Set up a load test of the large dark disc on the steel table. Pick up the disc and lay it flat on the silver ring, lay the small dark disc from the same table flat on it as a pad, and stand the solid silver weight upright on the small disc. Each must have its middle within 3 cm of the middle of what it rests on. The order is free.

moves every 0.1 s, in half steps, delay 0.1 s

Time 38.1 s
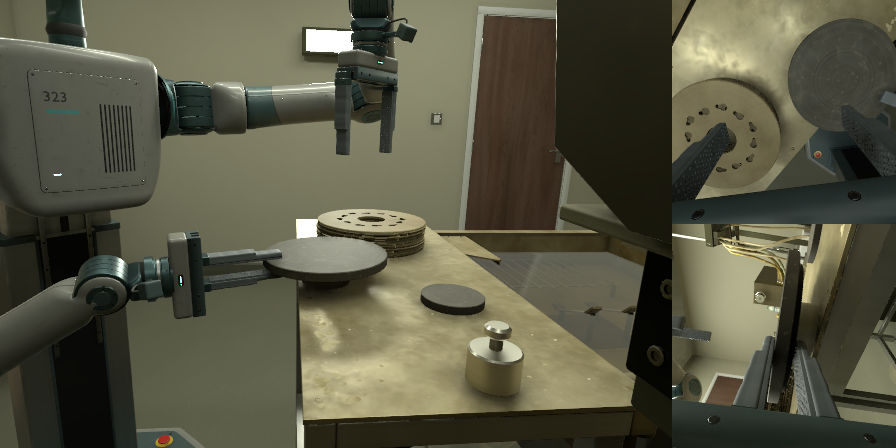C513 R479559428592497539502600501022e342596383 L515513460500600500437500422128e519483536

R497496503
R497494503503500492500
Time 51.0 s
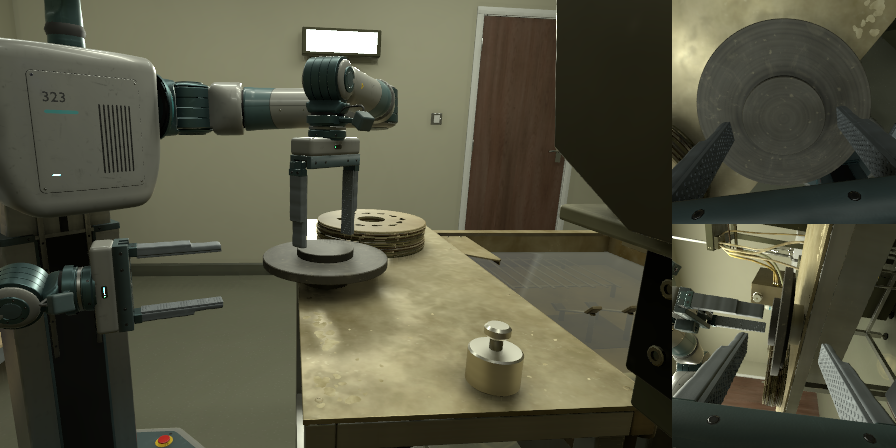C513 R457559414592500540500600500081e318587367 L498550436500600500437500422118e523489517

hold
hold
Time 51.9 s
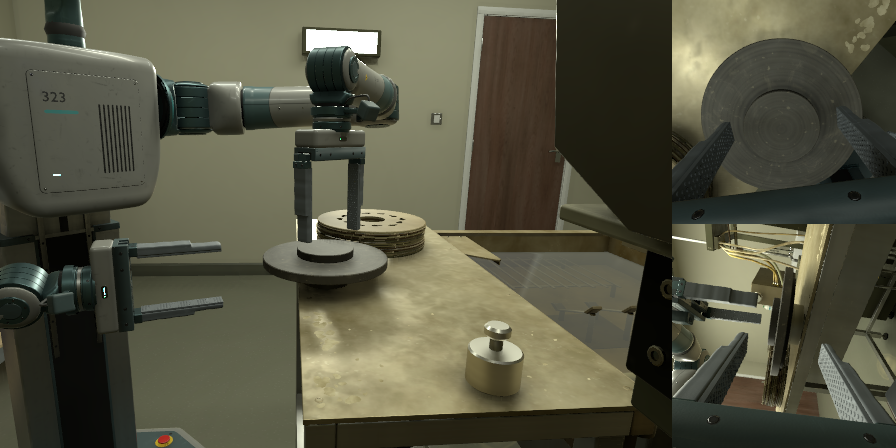C513 R457559414592500540500600500081e318587367 L501546431502600498437500423118e523487513

L541478433493504492496e499486453
L544478425493506492500e499482451
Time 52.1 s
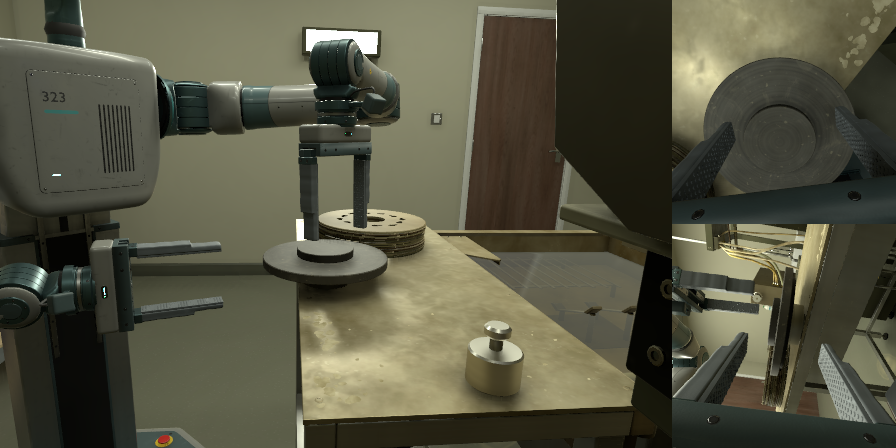C513 R457559414592500540500600500081e318587367 L504544427504600497436500424115e523486510

L548478418492506490496e498488443
L552480412490506491500e496490438
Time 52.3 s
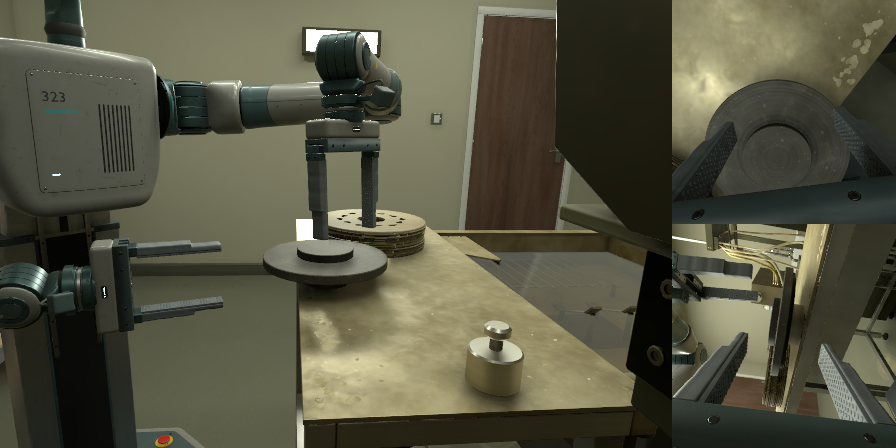C513 R457559414592500540500600500081e318587367 L508543420506600495434500425111e523485506

L554482407489506489496
L557486403489506489500
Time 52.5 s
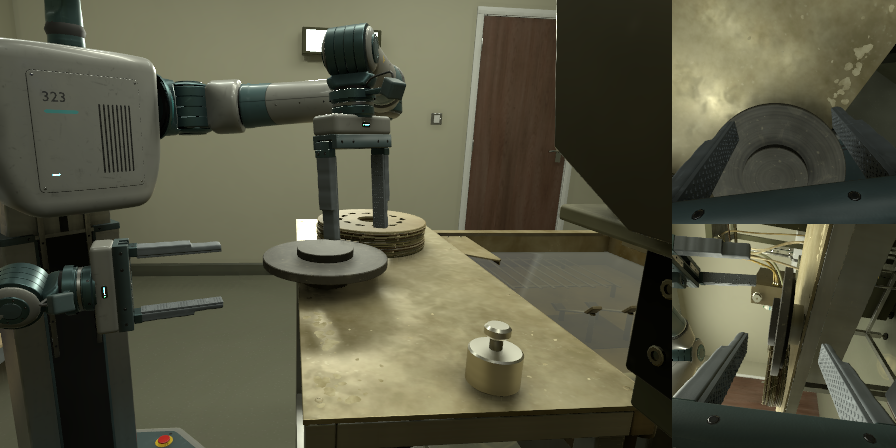C513 R457559414592500540500600500081e318586367 L512541413508599492433500426107e523484501

L559490401489506489496
L562494399489506489500
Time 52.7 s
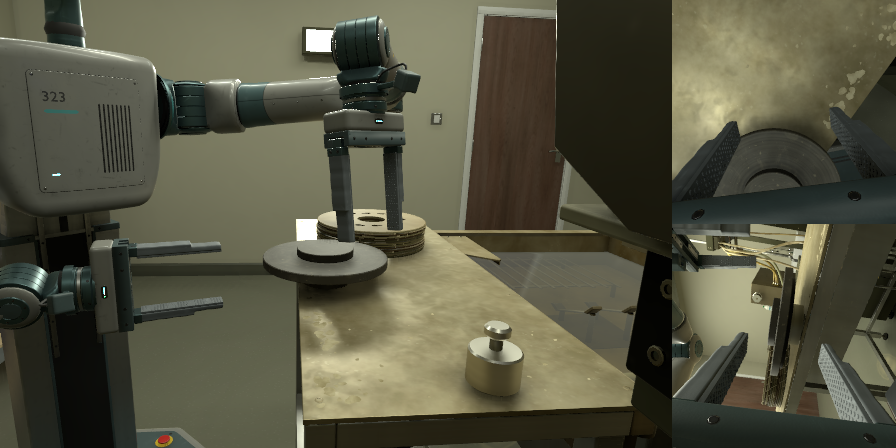C513 R457559414592500540500600500081e318586367 L517540404511599489432500427103e522483495

L564500399489506487496
L562504399489508487500
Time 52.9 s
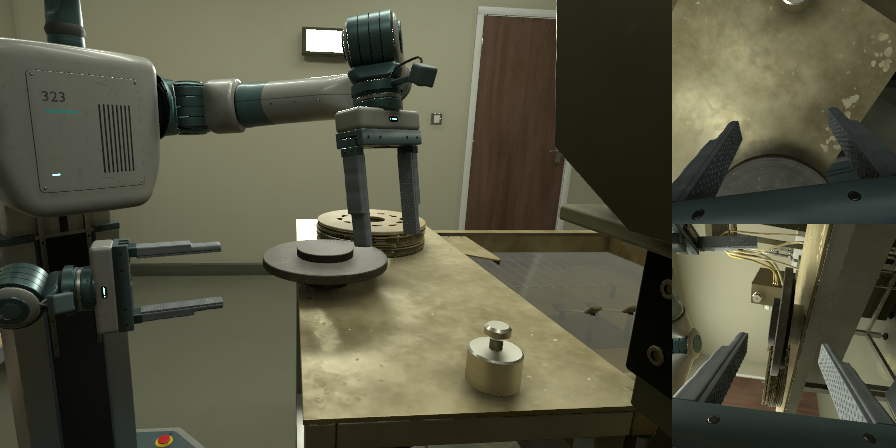C513 R457559414592500540500600500081e318587367 L523539396513598487430499428099e521484489

L560510400487508488500e483510427
L560518404487506488500e481510434
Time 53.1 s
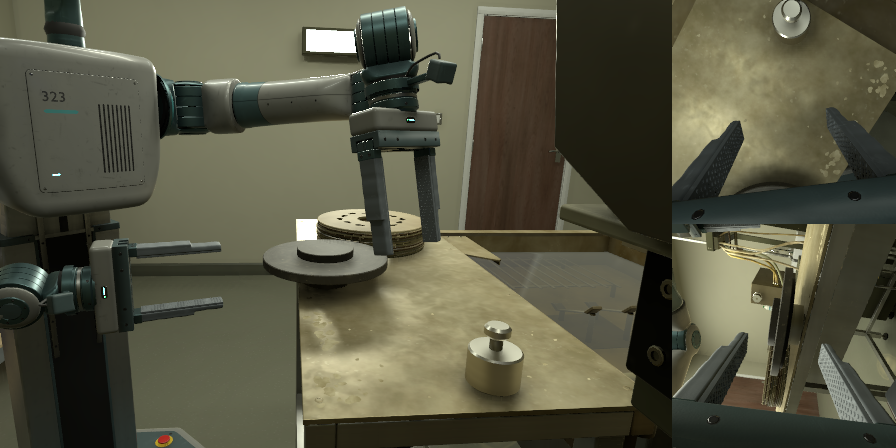C513 R457559414592500540500600500081e318587367 L528540387516597484429500430095e520485482

L560526409489506487500e479516433
L554538417489506489500
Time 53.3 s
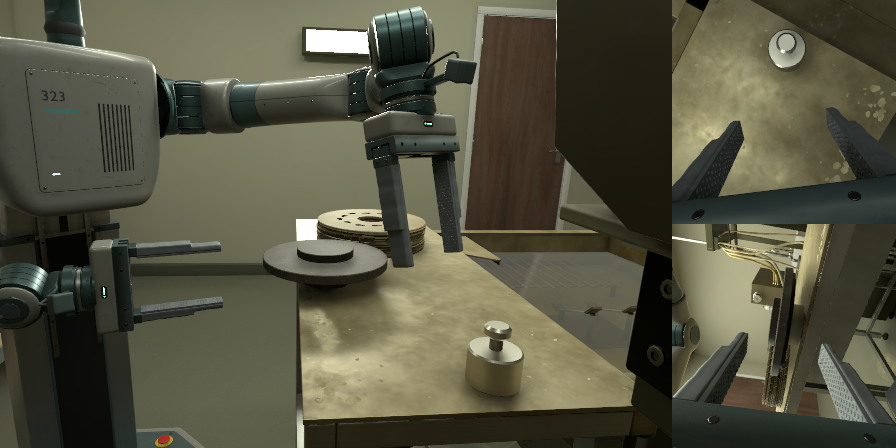C513 R457559414592500540500600500081e318586367 L534541378518596480427499431095e519485476

L548546424492506490497
L540556438
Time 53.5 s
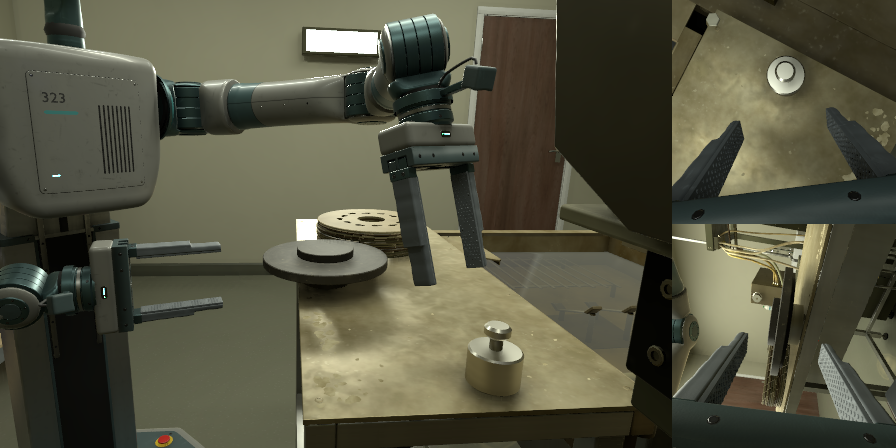C513 R457559414592500540500600500081e318587367 L539544371520595477426500433095e517487471

L532562449
L525564465497500497500
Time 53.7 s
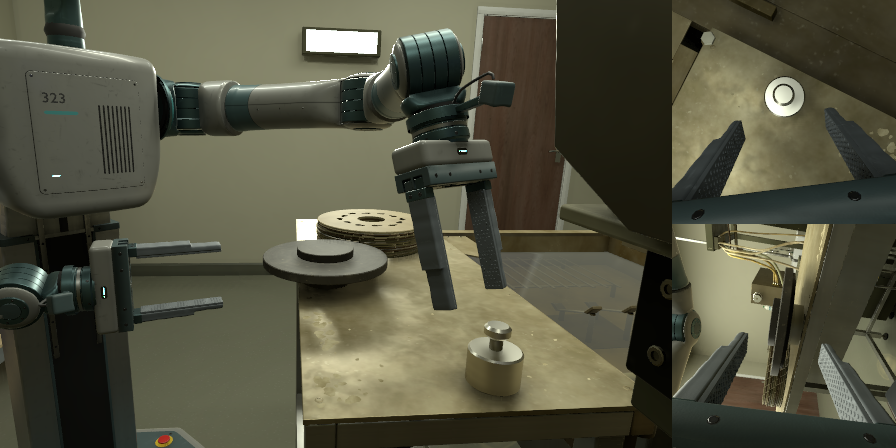C513 R457559414592500540500600500081e318587367 L543549365522594476425500434092e515490465

L518562474
L511556485
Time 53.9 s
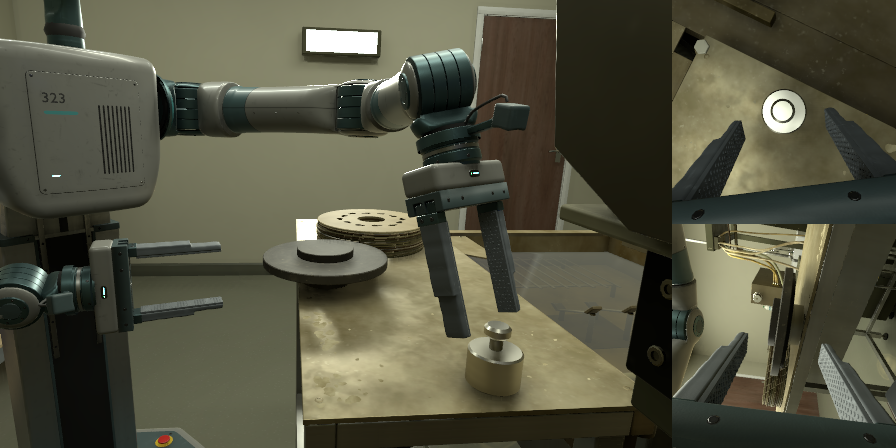C513 R457559414592500540500600500081e318587367 L545554361522594475425500434092e513493461

L509548490
L504538494
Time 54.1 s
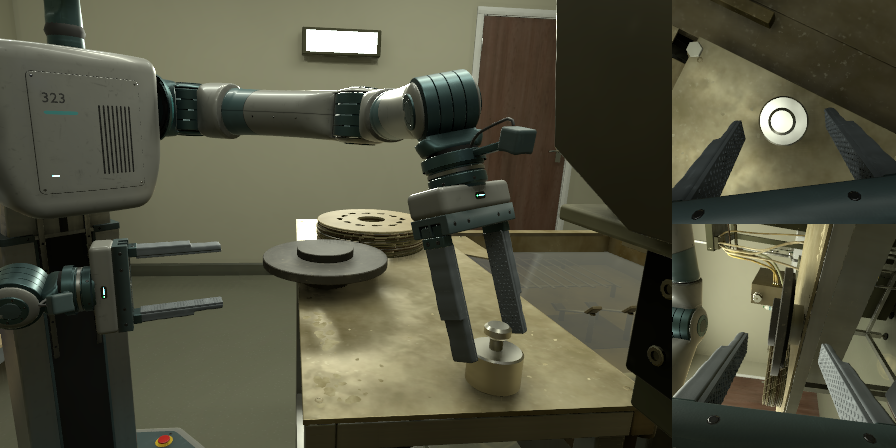C513 R457559414592500540500600500081e318587367 L547560359523594475425500434092e512497459

L503526497
L502514499
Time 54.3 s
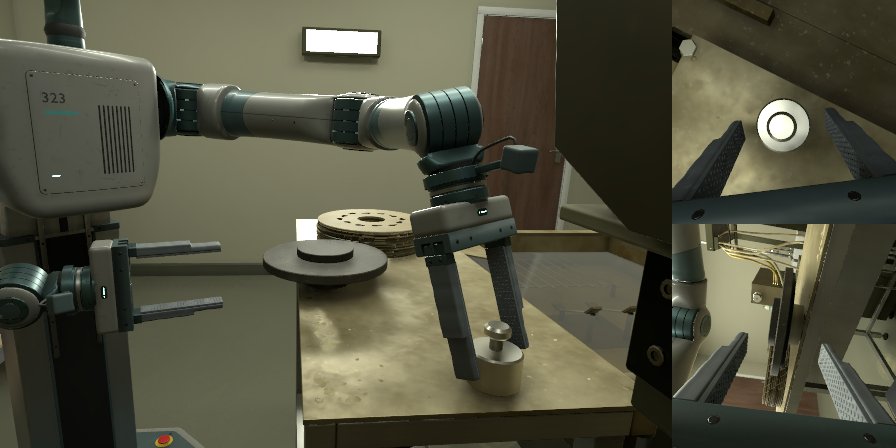C513 R457559414592500540500600500081e318587367 L547563358523594474425500434092e511499458

hold
hold
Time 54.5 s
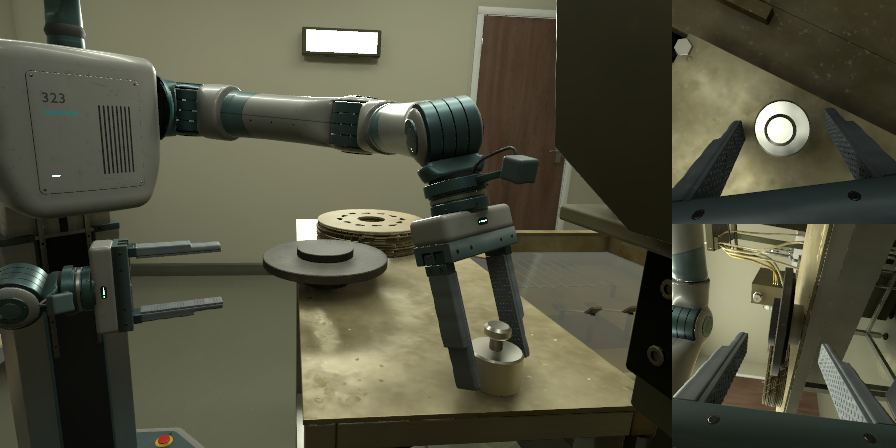C513 R457559414592500540500600500081e318587367 L548565358523594474425500434092e511500458

hold
L497498503500500500460
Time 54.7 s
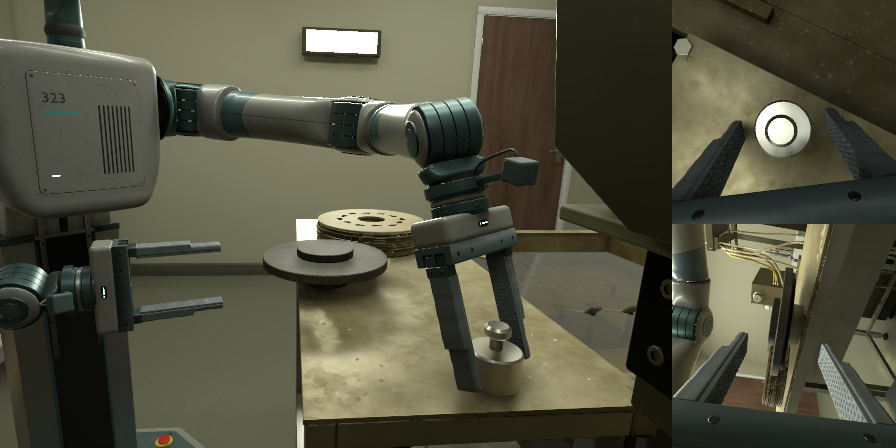C513 R457559414592500540500600500081e318587367 L548566358523594474425500434092e511500458

L499498503500500500460
L499498503500500500460
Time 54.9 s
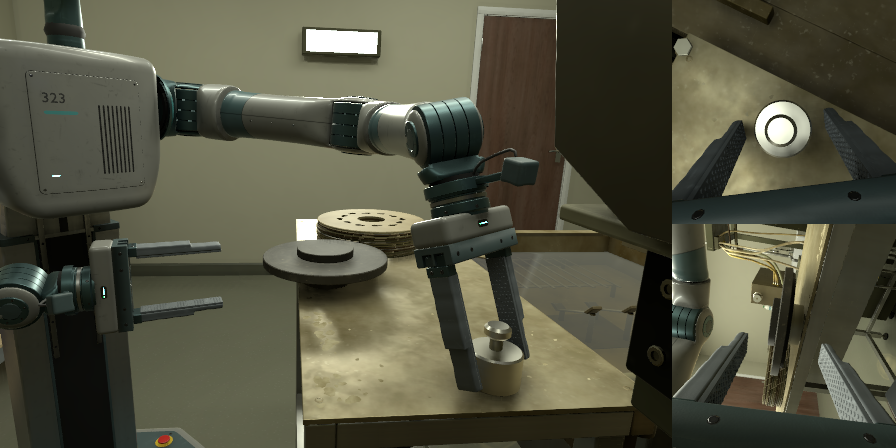C513 R457559414592500540500600500081e318587367 L548566358523594474425500434074e511500458

L499498503500500500460
L498498501500500500490
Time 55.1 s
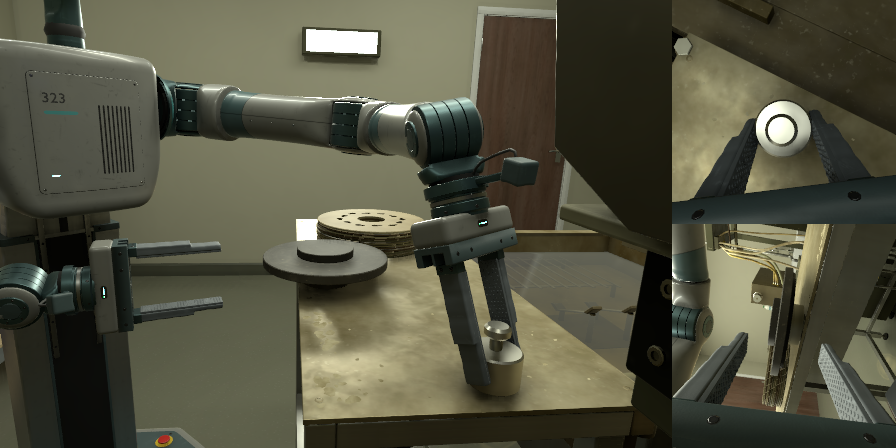C513 R457559414592500540500600500081e318587367 L548566358523594474425500434058e511500458

L498498501500500500490
L498498501500500500490
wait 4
L499494503
L499490503
L499484503e498490494
L497474503e499484496
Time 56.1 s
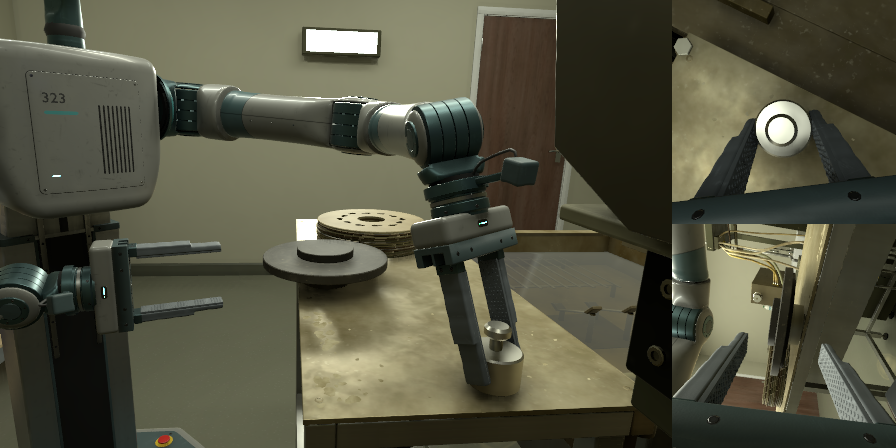C513 R457559414592500540500600500081e318587367 L548566358523594474425500434058e511500458

L496462506e501478497
L494454507e502476506
